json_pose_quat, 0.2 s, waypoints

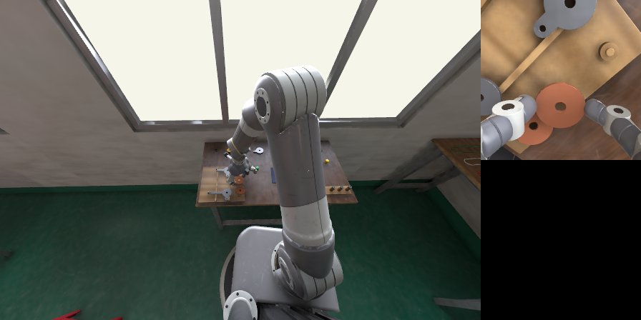R 456 215 814, 0 0 -100, 76 -65 0, 49, tips 0 -38 176, 30 100 174, 0 34 178, -30 100 174. Base. Camera 13 165 1595, 59 6 -81, 10 -100 0
{"arm": {"position": [0.456, 0.215, 0.814], "rotation": [0.000, -0.908, -0.418, 0.000], "gripper": 0.049, "thumb": [0.000, -0.038, 0.176], "index": [0.030, 0.100, 0.174], "middle": [0.000, 0.034, 0.178], "ring": [-0.030, 0.100, 0.174]}, "base": [0.000, 0.000, 0.000]}

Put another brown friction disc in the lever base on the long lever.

{"arm": {"position": [0.456, 0.209, 0.843], "gripper": 0.033, "thumb": [0.000, -0.035, 0.175], "index": [0.030, 0.107, 0.171], "middle": [0.000, 0.029, 0.177], "ring": [-0.030, 0.105, 0.171]}}
